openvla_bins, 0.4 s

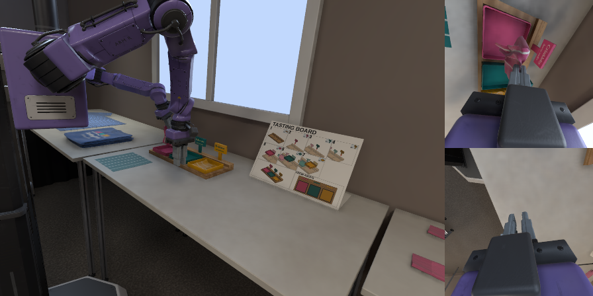R -157 49 904, -8 95 29, 67 -17 73, 15. L -287 -114 1363, 19 80 56, 54 -56 62, 3. Base. Camera 473, 8 -95 -29

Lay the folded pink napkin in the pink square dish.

128 128 128 128 128 128 41 136 126 151 137 145 133 8 128 128 128
